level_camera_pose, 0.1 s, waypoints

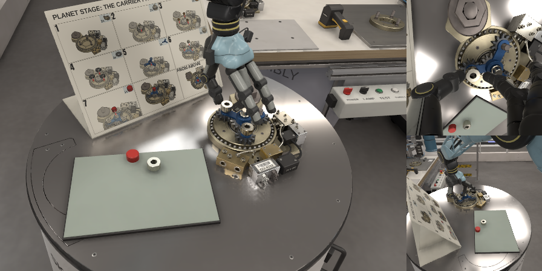R 96 505 690, 13 99 -11, 73 -17 -66, 34, tips 0 -30 176, 30 109 169, 0 27 178, -30 110 169. Base. Camera 584, 5 67 74, 100 -7 0
R524626422513599489573483434034t500500500i500500500m500500500r500500500 B500500500

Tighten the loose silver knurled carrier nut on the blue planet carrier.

R524626422517598495594483469033i500514490r500513490 B501500500
